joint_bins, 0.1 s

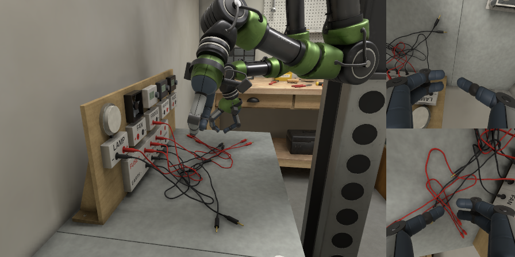R joints -33 -19 107 2 -111 14, 300 -90 904, 31 7 -95, 88 35 31, 20, tips 0 -19 130, 12 18 131, -12 18 131. L joints 28 -24 137 -29 -83 -117, 315 389 1075, 22 0 -97, 0 100 0, 20, tips 0 19 129, 12 -18 130, -12 -18 130. Torso joints 809. Base. Camera 225 874 1252, 18 -93 -33, -98 -18 -2

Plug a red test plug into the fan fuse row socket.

138 125 127 138 127 144 39 128 128 128 128 128 128 128 128 128 128 128 128 128 128 128 41 128 128 128 128 128 128 128 128 128 128 128 128 128
